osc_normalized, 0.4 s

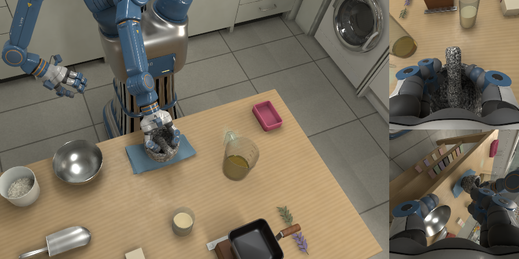R 358 -368 202, 36 64 -68, 35 59 73, 50, tips 0 -37 116, 15 35 118, -15 36 117. L 629 -138 133, 74 12 -66, 8 -99 -9, 37, tips 0 30 116, 15 -29 117, -15 -29 117. Camera 1215 -389 1238, -46 28 -84, 40 91 9

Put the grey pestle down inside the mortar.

[0.000, 0.000, 0.000, 0.000, 0.000, 0.000, 0.12, 0.000, 0.000, 0.000, 0.000, 0.000, 0.000, 0.000, 0.000, 0.000, -0.131, 0.003, 0.319, 0.000, 0.000, 0.000, 0.34, 0.000, 0.000, 0.000, 0.000, 0.000, 0.000, 0.000, 0.000, 0.000]
